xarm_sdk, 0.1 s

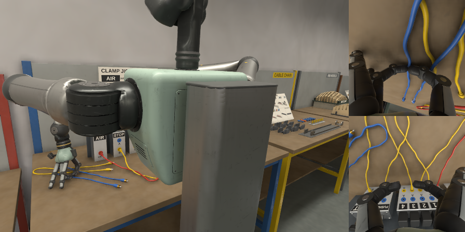R 504 -358 179, 7 0 -100, -1 100 0, 24, tips 0 -22 129, 23 101 130, 0 20 131, -23 101 131. L 560 250 2, -25 -10 -96, 65 -76 -9, 0, tips 0 12 129, 23 -94 136, 0 -5 131, -23 -83 143. Base. Camera -389 336 527, 80 -55 -25, -56 -83 4
right.set_servo_cartesian([504.2, -358.4, 178.8, -180.0, 4.3, -179.2])
right.set_gripper_position(159)
right.move_thumb(0.0, -21.6, 128.7)
right.move_index(23.0, 101.3, 130.5)
right.move_middle(0.0, 19.7, 130.7)
right.move_ring(-23.0, 100.9, 130.7)
left.set_servo_cartesian([559.9, 250.2, 2.2, -174.9, 14.6, 41.7])
left.set_gripper_position(0)
left.move_thumb(0.0, 11.6, 129.0)
left.move_index(23.0, -94.2, 136.3)
left.move_middle(0.0, -5.0, 131.2)
left.move_ring(-23.0, -83.5, 143.0)
base.move(0.0, 0.0, 0.0)

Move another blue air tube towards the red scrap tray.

right.set_servo_cartesian([504.6, -358.3, 178.7, -180.0, 4.3, -179.2])
right.set_gripper_position(160)
right.move_thumb(0.0, -21.4, 128.7)
right.move_index(23.0, 102.8, 129.8)
right.move_middle(0.0, 19.6, 130.6)
right.move_ring(-23.0, 103.1, 129.3)
left.set_servo_cartesian([559.0, 250.5, 0.4, -175.2, 14.8, 41.7])
left.move_thumb(0.0, -8.0, 114.2)
left.move_index(23.0, -87.5, 141.1)
left.move_middle(0.0, 24.5, 103.8)
left.move_ring(-23.0, -82.6, 143.5)
